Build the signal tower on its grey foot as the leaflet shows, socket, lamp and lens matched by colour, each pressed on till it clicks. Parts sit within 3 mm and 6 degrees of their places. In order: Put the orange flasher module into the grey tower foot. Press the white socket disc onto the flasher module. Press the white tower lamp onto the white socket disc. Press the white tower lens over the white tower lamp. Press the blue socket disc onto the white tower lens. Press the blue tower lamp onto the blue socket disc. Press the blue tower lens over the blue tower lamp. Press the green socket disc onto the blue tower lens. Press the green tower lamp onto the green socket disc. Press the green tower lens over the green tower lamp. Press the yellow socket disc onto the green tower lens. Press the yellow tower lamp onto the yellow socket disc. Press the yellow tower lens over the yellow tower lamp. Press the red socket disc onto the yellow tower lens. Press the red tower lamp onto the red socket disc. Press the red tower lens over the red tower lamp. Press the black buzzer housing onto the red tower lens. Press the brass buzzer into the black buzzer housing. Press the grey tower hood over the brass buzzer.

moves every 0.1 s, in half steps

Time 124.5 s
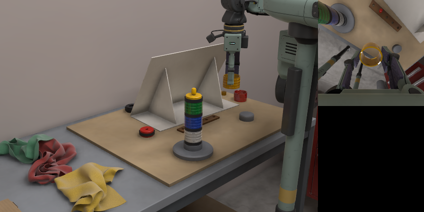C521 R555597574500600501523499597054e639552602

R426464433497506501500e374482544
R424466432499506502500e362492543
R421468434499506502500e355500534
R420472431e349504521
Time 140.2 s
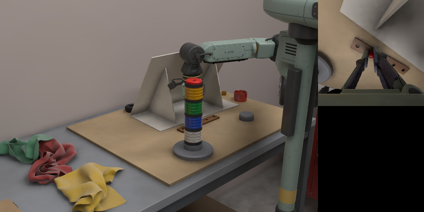C521 R526644595500600500530500595013e612586622

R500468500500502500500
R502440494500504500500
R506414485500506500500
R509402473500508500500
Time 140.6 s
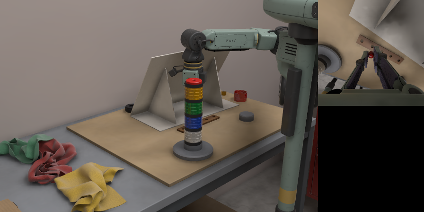C521 R527630593499600500534500594014e613580621

R510398465499508497500e493448491
R511400457499510497500e489446489
R512402449498510499500e489442485
R511404442500510500500e486438481
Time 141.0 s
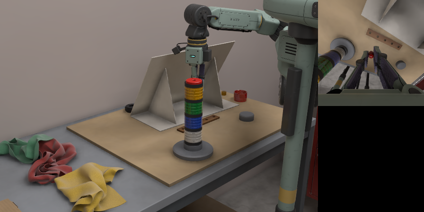C521 R530608583499600500540500592013e611567618

R508408437498512499500e480438479
R504416431498512499500e475438477
R500422425499510497500
R494428418498510499500
